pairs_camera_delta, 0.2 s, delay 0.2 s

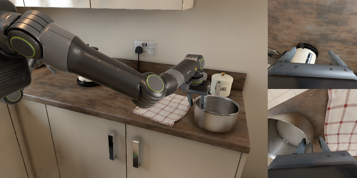R 284 72 910, 22 85 49, -80 -14 59, 45. L -409 -100 1146, 35 67 65, -87 -3 50, 110. Camera 500, 0 -91 -41

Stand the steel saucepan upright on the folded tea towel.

R: position x=+0 y=+0 z=+1 rotation rx=+0.3 ry=-0.1 rz=+0.1 grip=-40 | L: position x=+0 y=+0 z=+0
